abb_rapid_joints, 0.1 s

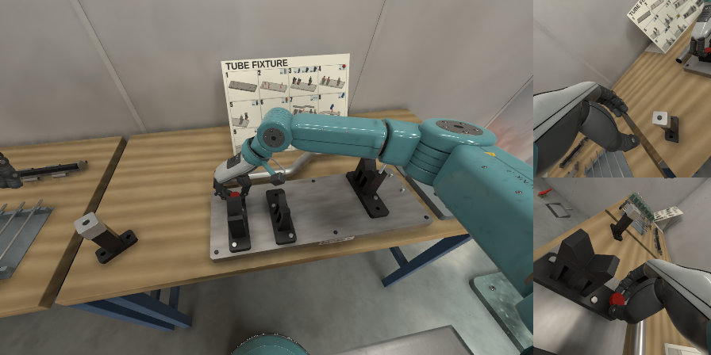R joints 85 24 -87 94 85 -53 -14, 482 14 912, 2 -2 -100, 16 99 -1, 20, tips 15 29 124, 22 65 125, 4 64 124. L joints 143 93 -108 131 88 -79 30, 396 360 1098, 0 0 -100, -98 17 0, 47, tips 15 -16 125, 24 -77 126, 6 -78 125. Torso joints 284. Base. Camera 154 -13 1338, 66 -11 -75, -17 -99 0
T_ROB_R: MoveAbsJ [85.3,24.2,-86.6,93.6,85.4,-53.1,-14.3], vmax, fine, tool0;
T_ROB_R: g_MoveTo 20.0;
T_ROB_R: Set_thumb [15.0,29.4,124.1];
T_ROB_R: Set_index [21.6,65.2,125.0];
T_ROB_R: Set_middle [3.8,63.6,124.4];
T_ROB_L: MoveAbsJ [143.1,93.3,-108.1,131.3,87.8,-78.9,29.8], vmax, fine, tool0;
T_ROB_L: g_MoveTo 46.6;
T_ROB_L: Set_thumb [15.0,-15.9,124.5];
T_ROB_L: Set_index [23.8,-77.4,125.7];
T_ROB_L: Set_middle [6.2,-77.6,125.1];
Set_torso [284.5];
Set_base [0.0,0.0,0.0];

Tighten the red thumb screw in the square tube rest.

T_ROB_R: MoveAbsJ [78.8,25.0,-80.6,103.1,59.7,-60.3,21.2], vmax, fine, tool0;
T_ROB_R: g_MoveTo 4.7;
T_ROB_R: Set_thumb [16.9,44.9,119.6];
T_ROB_R: Set_index [20.8,55.6,122.4];
T_ROB_R: Set_middle [4.0,58.8,122.8];
T_ROB_L: MoveAbsJ [143.1,93.4,-108.1,131.3,87.8,-78.9,29.8], vmax, fine, tool0;
T_ROB_L: g_MoveTo 47.3;
T_ROB_L: Set_thumb [15.2,-15.1,124.5];
T_ROB_L: Set_middle [6.2,-77.7,125.1];
Set_base [0.0,-0.2,0.0];
